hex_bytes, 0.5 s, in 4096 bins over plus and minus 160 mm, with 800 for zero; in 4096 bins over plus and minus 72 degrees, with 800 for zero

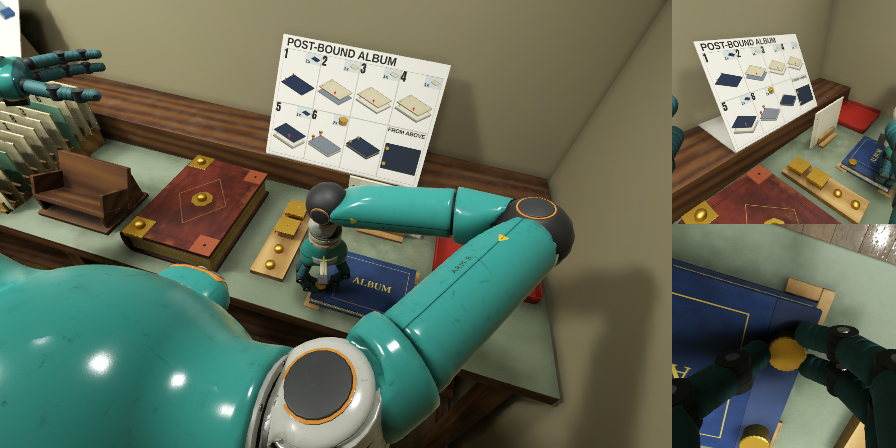R 16 635 429, 0 100 0, -100 0 -5, 15, tips 0 -17 144, 12 15 145, -12 16 145. L -395 292 597, 92 7 39, 39 -3 -92, 126, tips 0 75 145, 12 -74 147, -12 -74 147. Base. Camera 676, 5 72 69, 100 -7 0

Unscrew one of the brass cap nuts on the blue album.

7EA7FD7FE804805233FE2800800800800800800800800800800800800800800800000800800800800800800800800800800800800
